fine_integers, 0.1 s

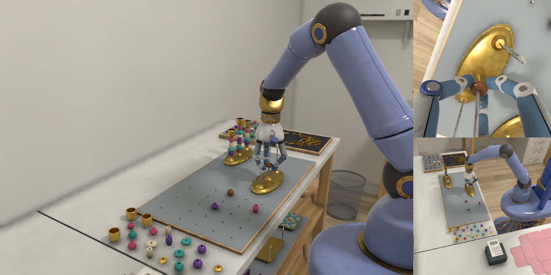R 448 -221 891, 0 0 -100, 100 0 0, 19, tips 0 -22 146, 12 7 145, -13 8 145. Base. Camera 92 715 1330, 50 -80 -33, -85 -53 0
44833,-22145,89094,22229,22182,5,1869,0,-2214,14611,1234,722,14514,-1346,791,14500,0,0,0

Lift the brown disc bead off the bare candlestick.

44839,-22145,90372,22224,22181,6,1508,0,-2002,14548,1100,641,14454,-1214,698,14435,3,13,0
